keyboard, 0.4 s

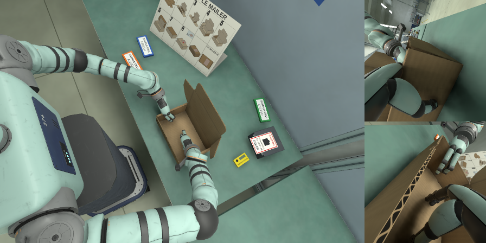R 136 961 225, 16 98 9, -32 -4 95, 81, tips 10 -11 102, 17 87 105, 3 87 104. L 61 941 358, 46 88 -5, -36 23 90, 17, tips 13 -26 103, 17 -66 106, 2 -45 96. Base. Camera 971, 12 94 33, 99 -12 0

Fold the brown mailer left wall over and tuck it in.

L> d1 f1 z7 thumb -5 29 5 index 0 -2 -1 middle -4 -18 8
